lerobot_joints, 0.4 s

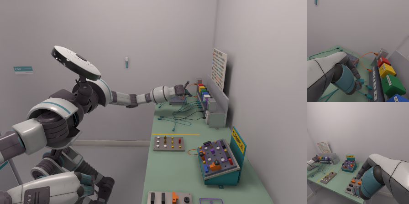R joints 119 117 -68 110 149 -73 -5, 399 -534 406, -6 70 -71, 97 21 13, 13, tips 22 34 153, 23 81 155, 8 54 93. L joints 54 58 -7 92 0 -92 138, 739 802 145, 67 43 -60, 56 -83 3, 0, tips 21 -44 153, 25 -73 155, 9 -55 79. Torso joints 391. Base. Camera 653 -847 786, -15 91 -40, 99 14 -4
{"right_j1.pos": 118.5, "right_j2.pos": 117.5, "right_j3.pos": -68.4, "right_j4.pos": 110.3, "right_j5.pos": 148.5, "right_j6.pos": -73.0, "right_j7.pos": -4.5, "right_grip.pos": 11, "right_thumb_x.pos": 21.6, "right_thumb_y.pos": 34.5, "right_thumb_z.pos": 153.3, "right_index_x.pos": 23.3, "right_index_y.pos": 81.4, "right_index_z.pos": 154.7, "right_middle_x.pos": 8.5, "right_middle_y.pos": 54.3, "right_middle_z.pos": 92.9, "left_j1.pos": 53.6, "left_j2.pos": 57.8, "left_j3.pos": -7.3, "left_j4.pos": 91.8, "left_j5.pos": 0.3, "left_j6.pos": -92.1, "left_j7.pos": 137.9, "left_grip.pos": 0, "left_thumb_x.pos": 20.7, "left_thumb_y.pos": -44.4, "left_thumb_z.pos": 152.6, "left_index_x.pos": 24.7, "left_index_y.pos": -72.5, "left_index_z.pos": 154.7, "left_middle_x.pos": 8.7, "left_middle_y.pos": -55.2, "left_middle_z.pos": 79.2, "t1.pos": 391.2, "forward.pos": 0.0, "left.pos": 0.0, "turn_left.pos": 0.0}

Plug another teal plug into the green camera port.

{"right_j1.pos": 118.5, "right_j2.pos": 117.4, "right_j3.pos": -68.3, "right_j4.pos": 110.3, "right_j5.pos": 148.5, "right_j6.pos": -73.0, "right_j7.pos": -4.4, "right_grip.pos": 11, "right_thumb_x.pos": 21.7, "right_thumb_y.pos": 34.4, "right_thumb_z.pos": 153.3, "right_index_x.pos": 23.2, "right_index_y.pos": 81.5, "right_index_z.pos": 154.7, "right_middle_x.pos": 8.4, "right_middle_y.pos": 54.4, "right_middle_z.pos": 92.8, "left_j1.pos": 36.2, "left_j2.pos": 68.4, "left_j3.pos": 8.4, "left_j4.pos": 98.3, "left_j5.pos": 16.1, "left_j6.pos": -78.3, "left_j7.pos": 128.5, "left_grip.pos": 0, "left_thumb_x.pos": 22.8, "left_thumb_y.pos": -57.2, "left_thumb_z.pos": 148.8, "left_index_x.pos": 26.3, "left_index_y.pos": -60.7, "left_index_z.pos": 150.7, "left_middle_x.pos": 8.7, "left_middle_y.pos": -55.2, "left_middle_z.pos": 79.0, "t1.pos": 390.6, "forward.pos": -0.1, "left.pos": 0.0, "turn_left.pos": 0.0}
